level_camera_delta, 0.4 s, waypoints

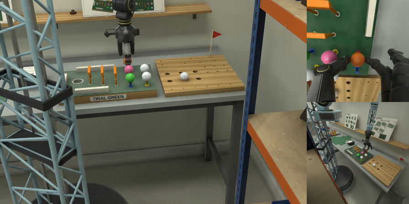R -151 755 1749, 0 100 0, -12 0 99, 38, tips 0 -32 176, 30 94 176, 0 29 178, -30 95 176. Base. Camera 832, -2 50 87, 100 3 0

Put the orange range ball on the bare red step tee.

R501506500500500500486t500500500i500500500m500499500r500500500 B500500500
